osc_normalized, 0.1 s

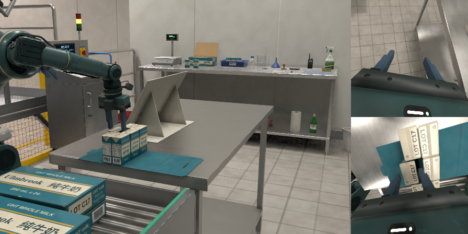R 208 -547 118, 13 2 -99, 17 -99 0, 48. L 488 169 230, 63 -11 -77, -17 -99 0, 78. Base. Camera -802 -1490 471, 81 54 -23, 56 -83 0

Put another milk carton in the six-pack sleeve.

[-0.002, -0.007, 0.029, -0.009, 0.010, -0.001, -0.26, 0.000, 0.000, 0.000, 0.000, 0.000, 0.000, -0.42, 0.000, 0.000, 0.000]
